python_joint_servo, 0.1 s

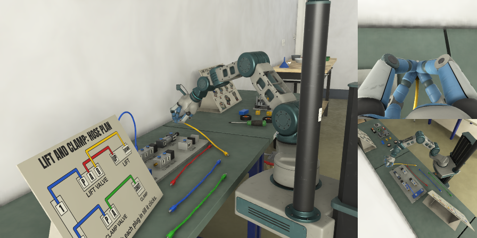R joints 53 -47 41 78 -14 18 118, 800 -128 84, 67 16 -72, -25 -87 -43, 4, tips 0 -10 153, 7 0 152, 0 13 156, -14 0 156. Torso joints 544. Base. Camera -464 916 521, 74 -62 -26, -65 -76 -3
arm.servo_j([0.931, -0.813, 0.720, 1.355, -0.252, 0.322, 2.056])
arm.gripper.move(0.004)
arm.move_thumb(0.000, -0.010, 0.153)
arm.move_index(0.007, 0.000, 0.152)
arm.move_middle(0.000, 0.013, 0.156)
arm.move_ring(-0.014, 0.000, 0.156)
torso.move(0.544)
base.move(0.000, 0.000, 0.000)

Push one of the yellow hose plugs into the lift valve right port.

arm.servo_j([0.918, -0.865, 0.660, 1.395, -0.163, 0.364, 1.900])
arm.gripper.move(0.000)
arm.move_thumb(0.000, 0.006, 0.143)
arm.move_index(-0.017, 0.000, 0.134)
arm.move_middle(0.000, -0.019, 0.132)
arm.move_ring(0.018, 0.000, 0.132)
